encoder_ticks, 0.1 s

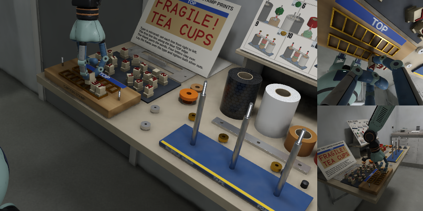R joints -8 14 121 -16 46 109, 342 10 76, -14 -19 -97, 4 -98 19, 27, tips 0 28 102, 16 8 147, -15 9 147. Torso joints 230. Base. Camera -232 -695 589, 66 50 -56, 66 -74 11
1953,2208,3424,1871,2572,3283,27,0,28,102,16,8,147,-15,9,147,230,0,0,2048

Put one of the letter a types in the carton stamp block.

1952,2206,3430,1869,2574,3293,12,0,28,102,7,7,143,-6,8,144,230,0,0,2048
